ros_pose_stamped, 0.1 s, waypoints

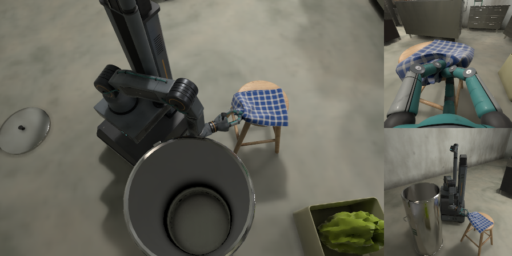R -258 534 492, -88 47 -9, 45 74 -50, 8, tips 0 -13 145, -8 -2 134, -9 11 147. Camera 328 764 1598, -31 -32 -90, -62 79 -7
pose: {position: {x: -0.2582, y: 0.5342, z: 0.4922}, orientation: {x: -0.358, y: -0.645, z: 0.011, w: 0.675}}
gripper: {position: 0.0076}
thumb: {thumb_x: 0.0000, thumb_y: -0.0126, thumb_z: 0.1452}
index: {index_x: -0.0083, index_y: -0.0021, index_z: 0.1342}
middle: {middle_x: -0.0093, middle_y: 0.0107, middle_z: 0.1472}

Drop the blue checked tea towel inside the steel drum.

pose: {position: {x: -0.2584, y: 0.5348, z: 0.5060}, orientation: {x: -0.358, y: -0.644, z: 0.011, w: 0.676}}
gripper: {position: 0.0000}
thumb: {thumb_x: 0.0000, thumb_y: -0.0016, thumb_z: 0.1400}
index: {index_x: -0.0033, index_y: -0.0022, index_z: 0.1389}
middle: {middle_x: 0.0055, middle_y: -0.0025, middle_z: 0.1367}
